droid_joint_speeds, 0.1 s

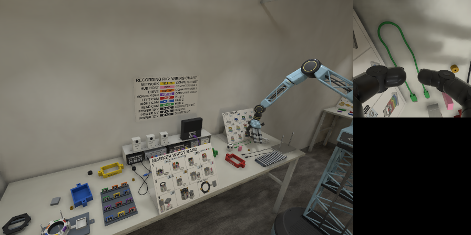R joints 99 62 23 95 -24 26 -138, 198 -689 882, 17 -1 -99, 32 95 5, 15, tips 0 -20 158, 30 125 157, 0 18 160, -30 125 157. Torso joints 692. Base. Camera 1479 234 1636, -43 -81 -39, -89 45 5

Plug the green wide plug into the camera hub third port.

[0.00, 0.27, -0.04, -0.19, -0.03, -0.02, -0.02, 0.90, 0.000, 0.000, 0.000, 0.000, 0.000, 0.000, 0.000, 0.000, 0.000, 0.000, 0.000, 0.000, 0.002, 0.000, 0.000, 0.00]
